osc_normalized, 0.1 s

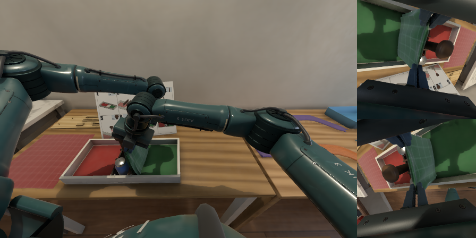R 349 246 160, 1 44 -90, 9 -90 -44, 7. L 452 258 158, -10 43 -90, -9 89 44, 2. Base. Camera 114 17 506, 78 16 -61, 20 -98 0

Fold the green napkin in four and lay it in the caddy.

[0.000, 0.003, 0.016, 0.000, 0.000, 0.014, 0.88, -0.002, 0.009, 0.015, 0.000, 0.000, 0.011, 1.00, 0.000, 0.000, 0.000]
